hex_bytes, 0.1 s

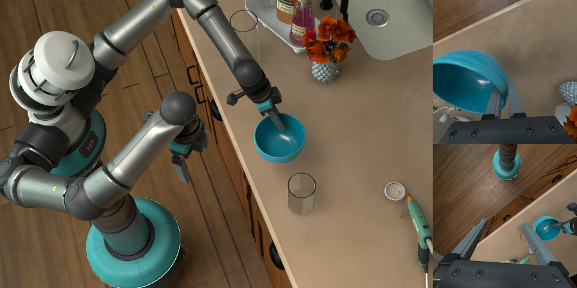R -168 1213 620, 0 100 0, 44 0 90, 80. L 39 1461 853, 35 92 -14, -7 18 98, 10. Camera 2525, -8 87 48, 100 10 0

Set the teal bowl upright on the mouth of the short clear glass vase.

8008008008008008000007C97BF7B2800800800FFF
